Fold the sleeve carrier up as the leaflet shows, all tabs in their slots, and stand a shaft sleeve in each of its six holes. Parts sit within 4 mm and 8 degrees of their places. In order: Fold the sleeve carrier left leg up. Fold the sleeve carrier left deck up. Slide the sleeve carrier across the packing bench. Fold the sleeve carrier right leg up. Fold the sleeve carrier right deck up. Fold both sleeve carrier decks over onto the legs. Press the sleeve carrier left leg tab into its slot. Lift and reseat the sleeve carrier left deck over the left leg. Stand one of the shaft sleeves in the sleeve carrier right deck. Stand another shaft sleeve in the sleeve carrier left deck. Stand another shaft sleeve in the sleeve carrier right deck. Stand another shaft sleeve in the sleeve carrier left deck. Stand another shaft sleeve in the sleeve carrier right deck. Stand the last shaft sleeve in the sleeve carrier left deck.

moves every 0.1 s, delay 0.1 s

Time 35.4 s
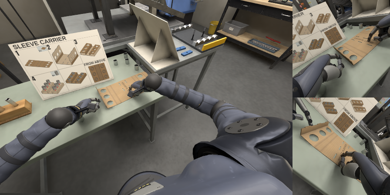C549 R487630364497600503440496580000t533578595i529610621m506541564r490537559l478537554e579603323 L436628336525596516528509405000t533422595i529390621m505460564r490462559l478463555e383592239

R500495500
R500491500498498498500
R497489503498492500500
R493490507497487502500i500503499
R489493506497484504500i500505498
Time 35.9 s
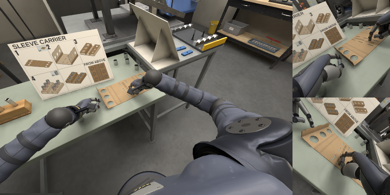C550 R486626365498600499434499575000t533578595i529604623m506541564r490537559l478537554e577600326 L436628336525596516528509405000t533422595i529390621m505460564r490462559l478463555e383592239

R486495502498483506500
R481499496498484507500
R477502492498485507500i500501500
R475504490498485508500
R475504490498485508500
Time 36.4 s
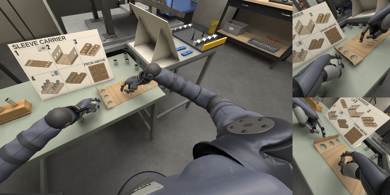C550 R476625363488599493414493551000t533578595i529610621m506541564r490537559l478537554e574600327 L436628336525596516528509405000t533422595i529390621m505460564r490462559l478463555e383592239

R476504491498485507500
R478505492498486507500
R482508493499490505500
R487511494500494503500
R494511497
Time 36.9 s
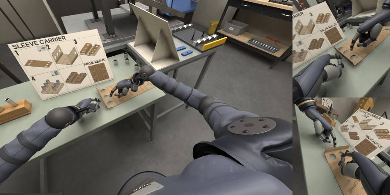C550 R464628358480597486406484530000t533578595i529610621m506541564r490537559l478537554e567603327 L436628336525596516528509405000t533422595i529390621m505460564r490462559l478463555e383592239

R499511499
R500511500
R500512500 L500501500
R500512500 L500503500
R501514499499500499500 L501504501
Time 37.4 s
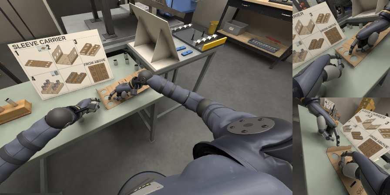C549 R462633358477596486406482529000t533578595i530612621m506541564r490537559l478537554e567605326 L436628336525596516528509405000t533422595i529390621m505460564r490462559l478463555e383592239

R500513500i498497501 L502503503
L503502504
R499511499 L504501504499500501500
L504500505499500502500
Ri496495502 L505499505498500503500
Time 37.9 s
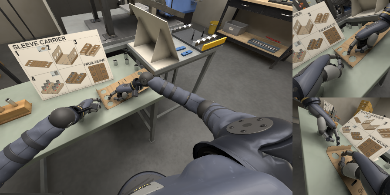C549 R462634359475596486406479529000t533578595i531614619m506541564r490537559l478537554e567606325 L438629337523596516528509405000t533422595i528390621m505460564r490462559l478463555e385593242

L505499505498500503500
Ri496495503 L506501506498500503500i502500500
Ri496491504 L506502506497500503500
R500510500 L505504505497501503500i503499499
L505505505497501504500i504499499
